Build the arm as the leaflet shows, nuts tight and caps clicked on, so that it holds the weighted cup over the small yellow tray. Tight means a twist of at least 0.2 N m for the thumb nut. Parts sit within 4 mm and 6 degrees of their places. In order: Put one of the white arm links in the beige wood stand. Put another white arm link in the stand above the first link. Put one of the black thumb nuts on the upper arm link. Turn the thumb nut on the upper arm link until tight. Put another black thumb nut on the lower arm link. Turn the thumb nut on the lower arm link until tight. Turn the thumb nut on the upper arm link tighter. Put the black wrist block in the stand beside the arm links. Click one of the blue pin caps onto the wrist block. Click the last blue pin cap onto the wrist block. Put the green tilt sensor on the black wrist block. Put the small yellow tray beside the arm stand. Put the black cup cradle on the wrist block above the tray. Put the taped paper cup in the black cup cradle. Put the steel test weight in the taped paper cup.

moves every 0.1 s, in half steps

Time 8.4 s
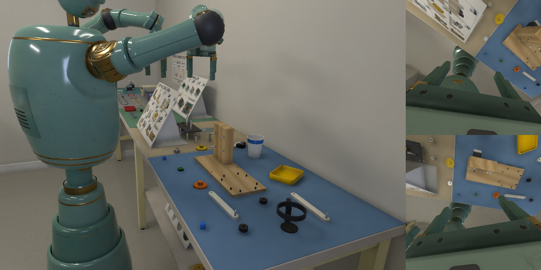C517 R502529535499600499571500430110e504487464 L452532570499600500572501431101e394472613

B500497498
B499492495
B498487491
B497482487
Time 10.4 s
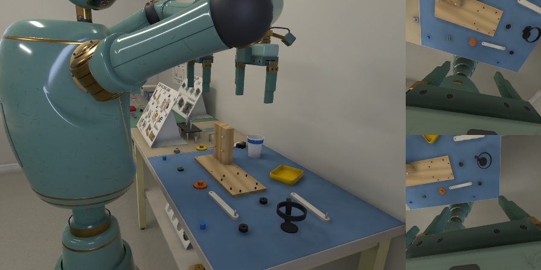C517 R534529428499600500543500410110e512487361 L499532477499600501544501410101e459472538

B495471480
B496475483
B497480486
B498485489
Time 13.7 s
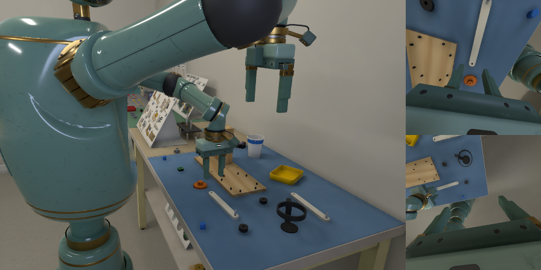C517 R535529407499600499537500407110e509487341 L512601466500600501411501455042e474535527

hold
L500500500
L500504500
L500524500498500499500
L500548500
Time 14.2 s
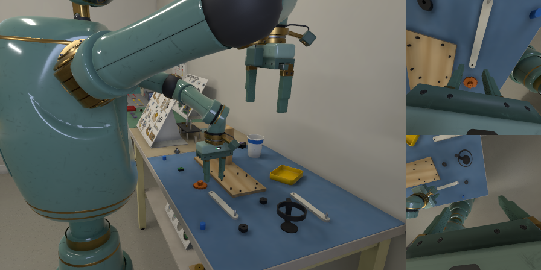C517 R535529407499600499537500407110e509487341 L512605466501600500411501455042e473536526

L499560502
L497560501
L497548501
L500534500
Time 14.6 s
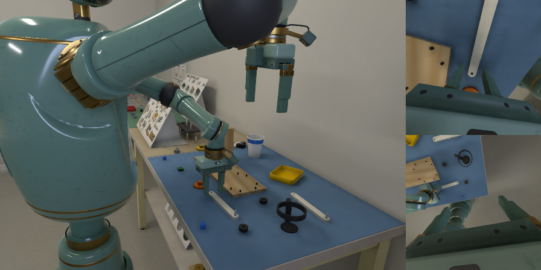C517 R535529407499600499537500407110e509487341 L512617466500600500411501455042e471544524

L500518500
L499506502
L499502502
L500500500
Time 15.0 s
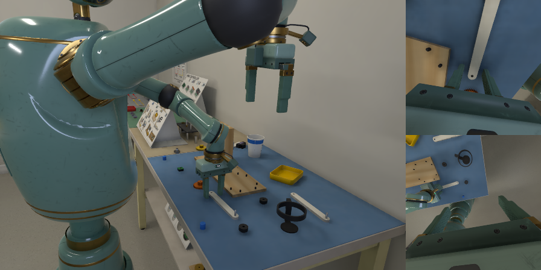C517 R535529407499600499537500407110e509487341 L512619466501600500411501455042e470545524

hold
L500498500500500500472
hold
hold
hold
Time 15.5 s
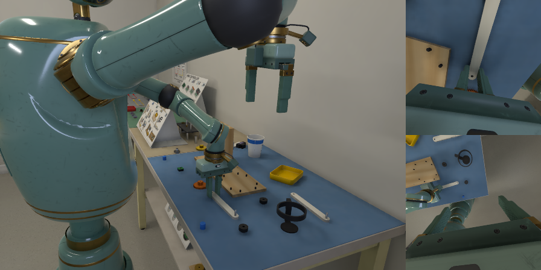C517 R535529407499600499537500407110e509487341 L512618466501600500411501455019e470545523

hold
L498500499500500500491
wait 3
L498478499
L498458499
L500444500
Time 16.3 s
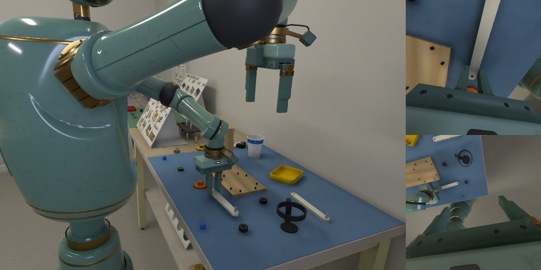C517 R535529407499600499537500407110e509487341 L512614466501600500411501455019e471543525

L500442500
L500452500
L498470499
L498484499
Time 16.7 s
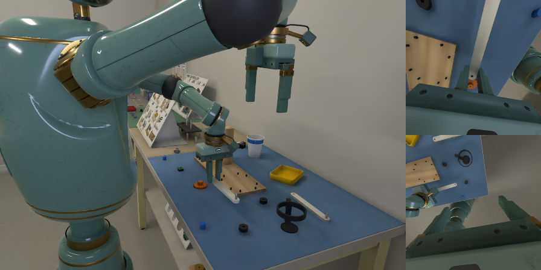C517 R535529407499600499537500407110e509487341 L512604466501600500411501455019e473537527

hold
L499498502
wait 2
L500500500
L501496503501500498500
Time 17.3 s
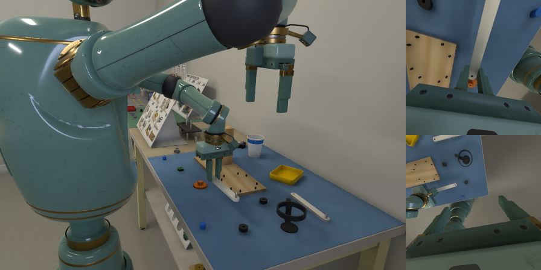C517 R535529407499600499537500407110e509487341 L512604466501600500411501455019e473536527

L501476512505498487500
L502458530511496470500
L500460568520492449500
L495472604525490436500e456486583
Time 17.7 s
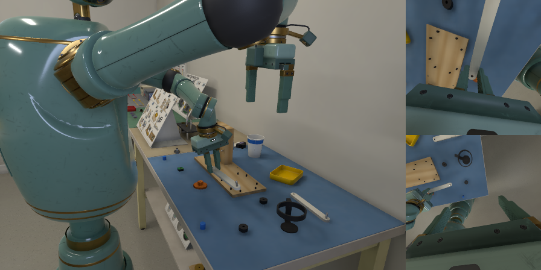C517 R535529407499600500537500407110e509487341 L512597474523597510415525453019e471531535

L490480621523492431500
L487486627522492433500
L482486628519492433500
L479484629519492433500e402522577
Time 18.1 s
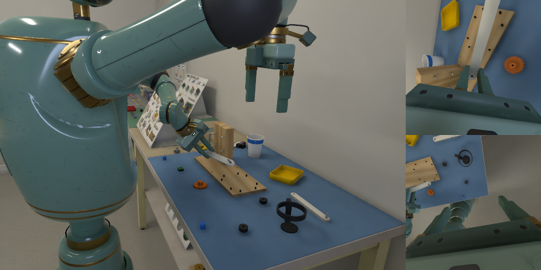C517 R535529407499600500537500407110e509487341 L509593501566571526443569456019e454534554

L476484630520492432500e401516567
L478486631520494429500e401516554
L485496621519496426500e418528531
L494512601520498429500e435552507
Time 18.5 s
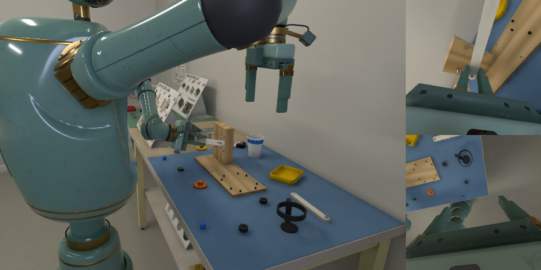C517 R535529407499600500537500407110e509487341 L505590529590523536490593465019e434538566

L506538562515500451500e469560486
L519554528507500479500
L525548513504500493500
L522534509
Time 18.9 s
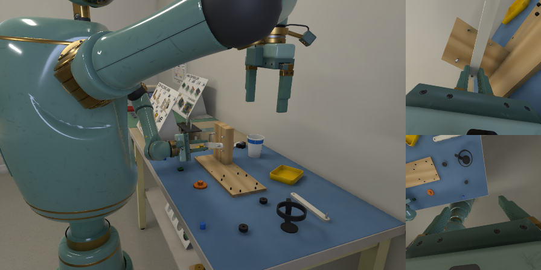C517 R535529407499600500537500407110e509487341 L509599537593499537512595472019e432548562

L512520507
hold
hold
hold
hold
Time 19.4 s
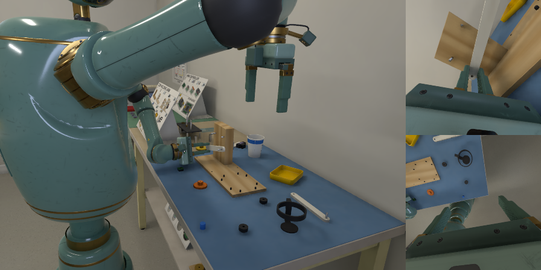C517 R535529407499600499537500407110e509487341 L510602538593499537512595472019e433549561

L507500504
L513502505499498502500
L513502505
L513500505
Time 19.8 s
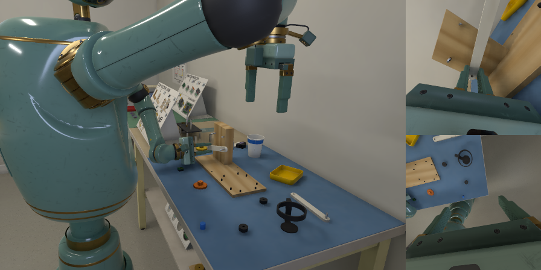C517 R535529407499600499537500407110e509487341 L512602539593500538511595472019e434549560

L513498505
L515498506
L517498507
hold
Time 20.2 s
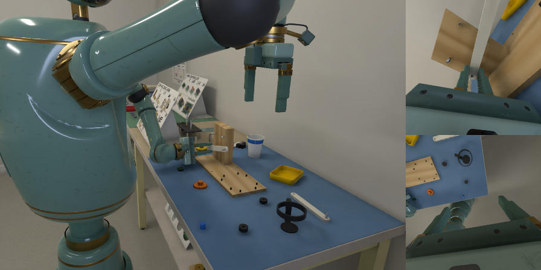C517 R535529407499600500537500407110e509487341 L513602539592500538511595472019e434549560

hold
L512496504499502497500
L508496502
L504494500499502497500
L501494498e504494500
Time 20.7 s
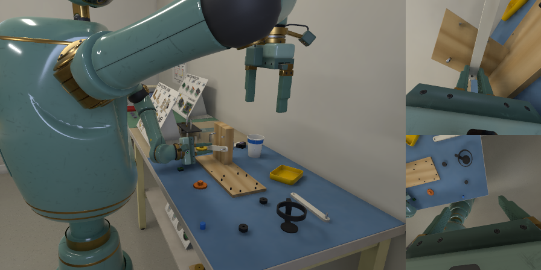C517 R535529407499600499537500407110e509487341 L513602539593499537512595471019e434549560

L504494500
L505498503
L507498504
L509498505
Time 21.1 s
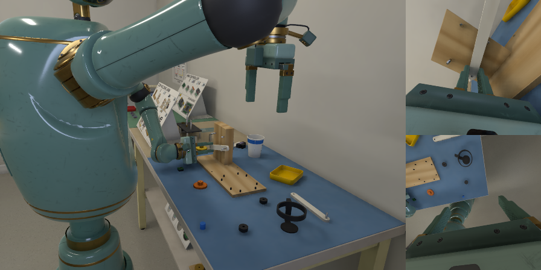C517 R535529407499600499537500407110e509487341 L514601540593499537512595471019e435548560

hold
hold
hold
L507498504
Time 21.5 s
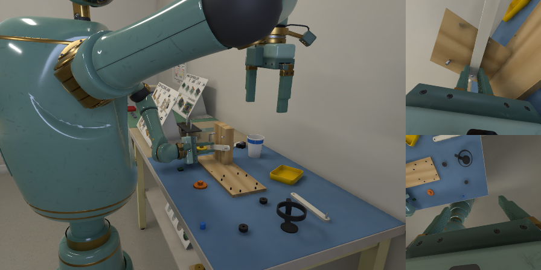C517 R535529407499600499537500407110e509487341 L515601540593499537512595471019e435548560

L515498506
L520498506
L517498507
L510498503
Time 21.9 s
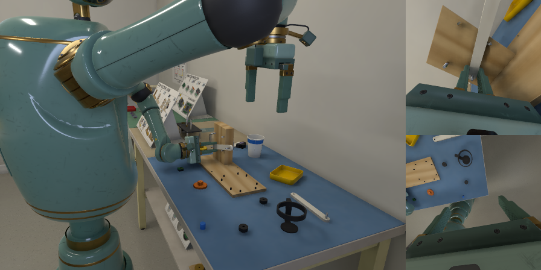C517 R535529407499600499537500407110e509487341 L518601541593499537512595471019e437548559

hold
hold
L505498503501500498515
L505498503501500498513
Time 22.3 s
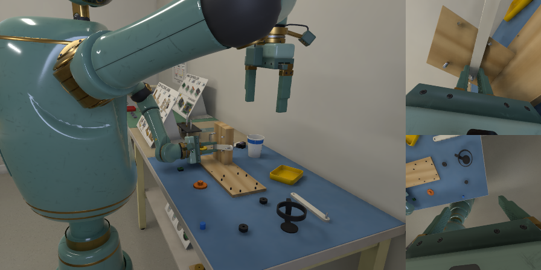C517 R535529407499600499537500407110e509487341 L518601541593499537513595471025e437548559

hold
hold
R502500501500498500500 L500500500
R508506498500488500500 L480498491
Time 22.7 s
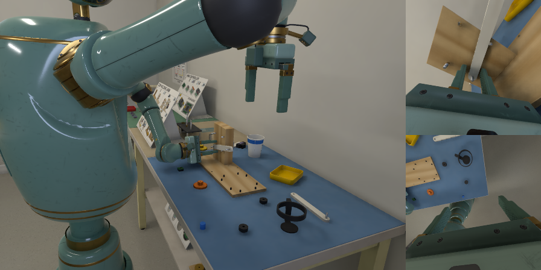C517 R536529407499600499539500408110e509487341 L518601541593498537513595472032e437548559

R515514497500478500494 L457490482497500501500e479496514
R522524496500474500500 L453464482485500508500e472468531
R528532494500474500496 L462442487468498517500e465440545
R523530494500480500500 L475448491451494528500e462430546
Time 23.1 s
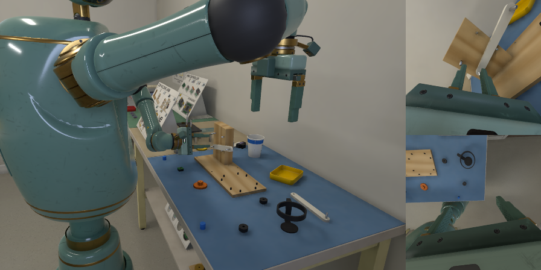C517 R541535406498600499555500417101e511491342 L509593538592514537504590456032e431542565

R517522498501486498500 L485468494437490537500e466428539
R509510500 L487484495431484540500e473434529
L487490495431478540500e484438521
R500500500500500500500 L487490495435472542500
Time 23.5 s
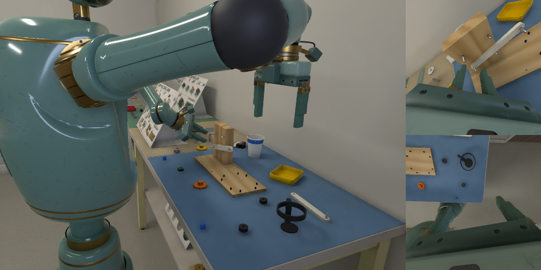C517 R543537406499600499559500419101e512493342 L507589537576557531491556418032e425527572

L484484496439466547500
L476470499442462549500
L465450502447458549500
L451424503454456548500
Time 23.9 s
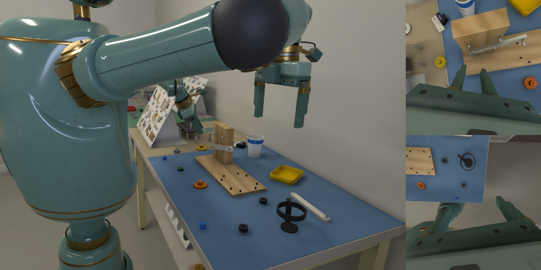C517 R543537406499600499559500419101e512494342 L501581538543589518506517402032e424515574

L442404508462458546500e479424505
R498498499e500500500 L439392508470464539500e475426500
L441390509480470534500
L446402508484476530500
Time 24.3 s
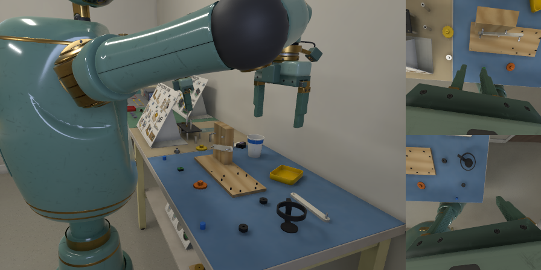C517 R543537406499600499559500419101e512494342 L488558540514599506528502404032e418500574

L455418508488478527500
L468442505491482522500
L480464503493488517500
L489482503497492510500
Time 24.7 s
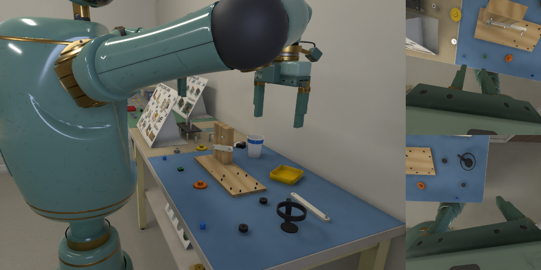C517 R543537406499600499559500419101e512494342 L482547541500600500539500408032e416493573

hold
hold
hold
B500502504
B501506518
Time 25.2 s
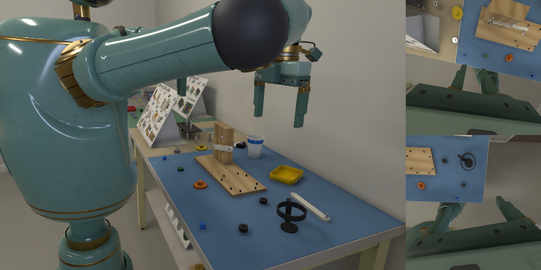C517 R543537407499600500560500420101e512494342 L481547541500600501540501408032e416493573

B502513535
B502519549
B502522558
B502523562
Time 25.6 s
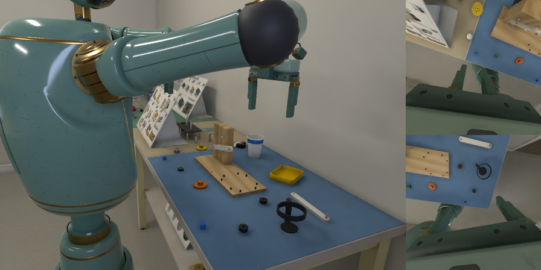C517 R544537433499600499570500429101e522494364 L464547557499600500553501415032e395493579

B502521559
B502518549
B502513534
B501506516
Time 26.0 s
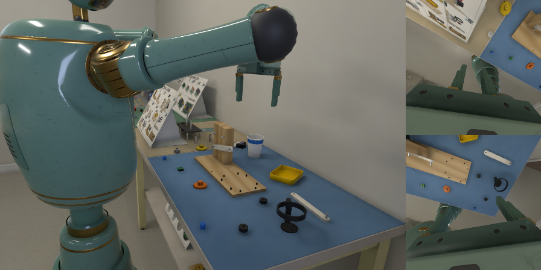C517 R541537459500600499580500440101e530494387 L443547570500600500564500423032e372493582

hold
hold
hold
hold
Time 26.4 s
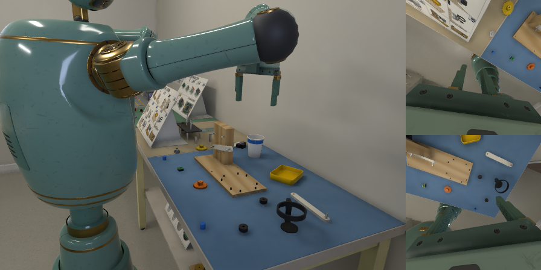C517 R541537459499600499580500440101e530494388 L443547570499600500565501424032e371493582

R516520504500488500492
R537544504500476500478
R556570505500466500500
R569590507500458500486
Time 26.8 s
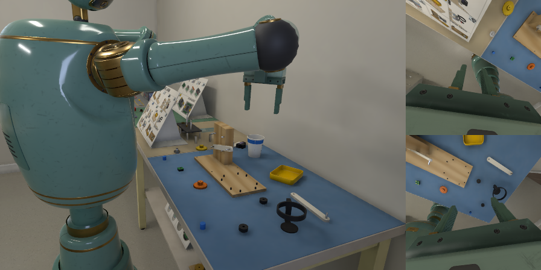C517 R548546461499600499589500454079e532499390 L443547570499600500565501424032e371493582

R577600509501454498500
R578602510501454498486
R578602510501454498500
R578604510502452496492
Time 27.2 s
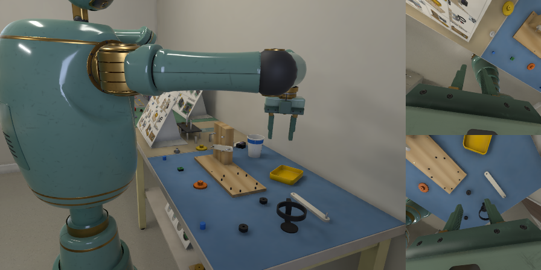C517 R565568463499600498599501487051e534512397 L443547570500600500565501424032e371493582

R577604509502450496500
R570600508501450498500
R554592508502456496500
R535582507502466496500
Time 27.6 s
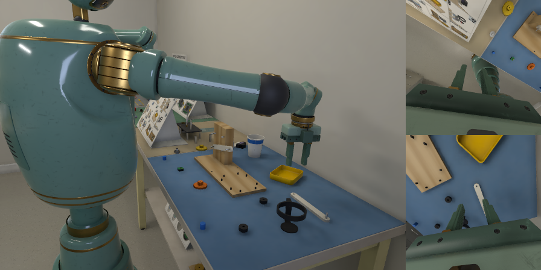C517 R579590465499600499597501522043e535525408 L443547571499600500565501424032e371493582

R518562505502476496500
R505540503500486496500
R502520501
R499506502
